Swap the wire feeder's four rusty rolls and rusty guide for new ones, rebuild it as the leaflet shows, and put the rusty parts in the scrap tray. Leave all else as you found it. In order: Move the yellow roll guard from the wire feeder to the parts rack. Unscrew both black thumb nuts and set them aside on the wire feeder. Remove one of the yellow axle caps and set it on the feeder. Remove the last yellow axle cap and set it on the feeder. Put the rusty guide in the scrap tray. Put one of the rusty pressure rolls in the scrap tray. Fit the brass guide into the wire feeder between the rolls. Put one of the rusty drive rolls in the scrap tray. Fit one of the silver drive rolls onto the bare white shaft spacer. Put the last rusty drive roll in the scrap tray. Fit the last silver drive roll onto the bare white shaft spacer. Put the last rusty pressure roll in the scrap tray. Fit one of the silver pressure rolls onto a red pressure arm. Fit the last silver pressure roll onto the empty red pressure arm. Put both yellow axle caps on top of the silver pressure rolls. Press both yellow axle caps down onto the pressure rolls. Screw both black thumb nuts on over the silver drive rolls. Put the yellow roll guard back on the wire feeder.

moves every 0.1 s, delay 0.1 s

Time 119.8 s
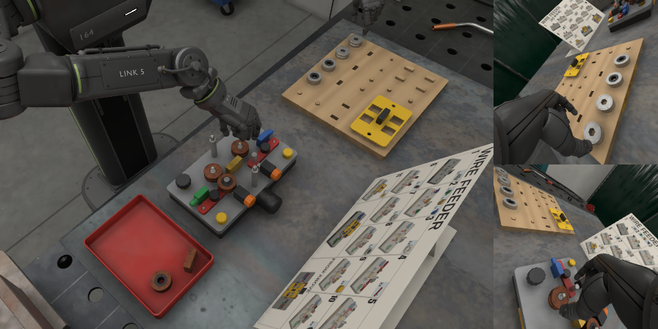C555 R499667386499600499598500481030t512510605i512569605m505537562r492534556l482533550e413598356 L580675487500600499469501595031t513491604i513431606m505463562r492467555l482467550e512620547

L499500500
hold
hold
hold
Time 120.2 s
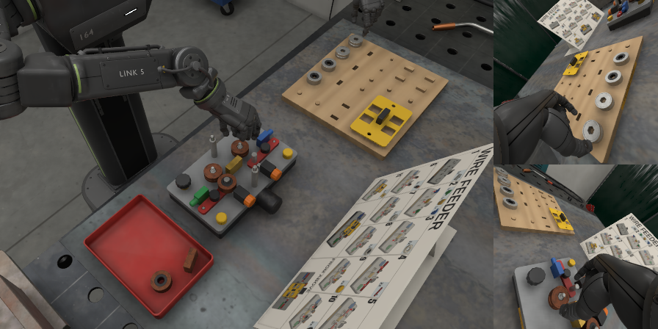C555 R499667386499600499598500481030t512510605i512569605m505537562r492534556l482533550e413598356 L580676487500600500469500595031t513491604i513431606m505463562r492467555l482467550e512620546

hold
R498500499 L498498499
R498500498 L497498498
Re500497500
hold
R498499500
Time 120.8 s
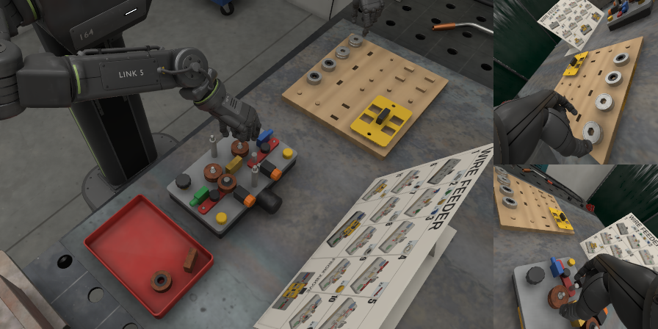C555 R498667386499600499598500481030t512510605i512569605m505537562r492534556l482533550e412598356 L580676486500600500469500595031t513491604i513431606m505463562r492467555l482467550e512619546

hold
hold
R498503500 L498502500
R498507500 L498507500
R498514500501501499500 L498513501
